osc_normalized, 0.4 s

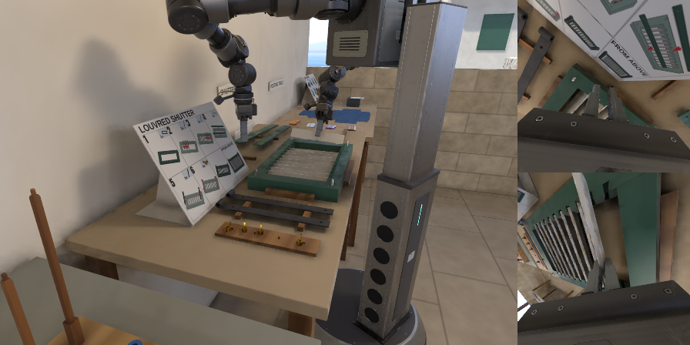R 315 -40 94, -23 52 -82, 40 -72 -57, 7. L 302 380 159, 0 0 -100, 84 -54 0, 15. Base. Camera -545 1032 446, 71 -60 -37, -65 -76 0

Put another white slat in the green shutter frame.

[-0.008, 0.014, -0.026, 0.000, 0.000, 0.000, 1.00, 0.000, 0.000, 0.000, 0.000, 0.000, 0.000, 0.73, 0.000, 0.000, 0.000]
